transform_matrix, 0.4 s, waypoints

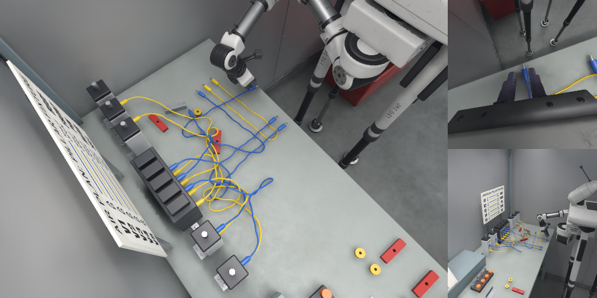R 408 -265 942, -49 9 -87, 16 99 0, 26. Base. Camera 885 192 1846, -23 -32 -92, -76 64 -3
matrix: -0.855 0.165 -0.492 0.408 0.141 0.986 0.085 -0.265 0.499 0.004 -0.866 0.942; gripper: 0.026
base: 0.000 0.000 0.000

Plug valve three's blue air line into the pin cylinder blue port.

matrix: -0.852 0.173 -0.493 0.409 0.148 0.985 0.091 -0.263 0.501 0.004 -0.865 0.901
